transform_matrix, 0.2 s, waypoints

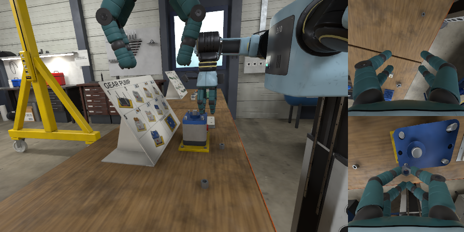R 322 9 146, 0 1 -100, -12 -99 -1, 11, tips 19 -13 130, 19 14 130, -19 6 130, -19 -5 130. L 380 377 310, 0 0 -100, -96 -27 0, 57, tips 18 37 131, 19 -36 131, -19 -37 131, -19 37 131. Base. Camera 305 603 294, 22 -94 -27, -98 -22 -5
right matrix: 0.993 -0.117 -0.004 0.322 -0.116 -0.993 0.012 0.009 -0.006 -0.011 -1.000 0.146; gripper: 0.011; thumb: 0.019 -0.013 0.130; index: 0.019 0.014 0.130; middle: -0.019 0.006 0.130; ring: -0.019 -0.005 0.130
left matrix: 0.272 -0.962 -0.002 0.380 -0.962 -0.272 0.001 0.377 -0.002 0.002 -1.000 0.310; gripper: 0.057; thumb: 0.018 0.037 0.131; index: 0.019 -0.036 0.131; middle: -0.019 -0.037 0.131; ring: -0.019 0.037 0.131
base: 0.000 0.000 0.000

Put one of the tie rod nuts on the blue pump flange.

right matrix: 0.993 -0.116 -0.004 0.320 -0.116 -0.993 0.012 0.010 -0.006 -0.011 -1.000 0.135; gripper: 0.000; thumb: 0.019 0.000 0.125; index: 0.019 -0.007 0.121; middle: -0.019 -0.013 0.119; ring: -0.019 0.014 0.119
left matrix: 0.272 -0.962 -0.003 0.380 -0.962 -0.272 0.002 0.376 -0.003 0.002 -1.000 0.310; gripper: 0.058; index: 0.019 -0.037 0.131
